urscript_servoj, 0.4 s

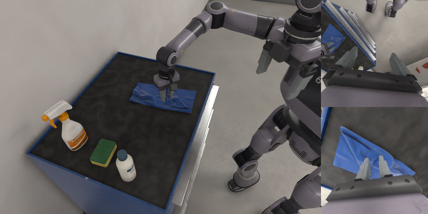R joints 97 57 -108 83 -85 78 -68, 492 -387 921, 0 1 -100, 100 6 0, 28. L joints 137 -2 -96 73 -43 97 -105, 338 -49 1228, 0 0 -100, 0 100 0, 94. Torso joints 389. Camera 756 213 1595, -24 -62 -75, -92 39 -3
servoj([1.6932, 0.9960, -1.8831, 1.4563, -1.4764, 1.3648, -1.1897]) # right
rq_move(180) # right
servoj([2.3946, -0.0300, -1.6738, 1.2751, -0.7462, 1.6960, -1.8245]) # left
rq_move(0) # left
set_torso([0.389])

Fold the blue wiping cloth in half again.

servoj([1.6212, 0.9830, -1.8933, 1.4135, -1.4932, 1.2933, -1.1847]) # right
rq_move(199) # right
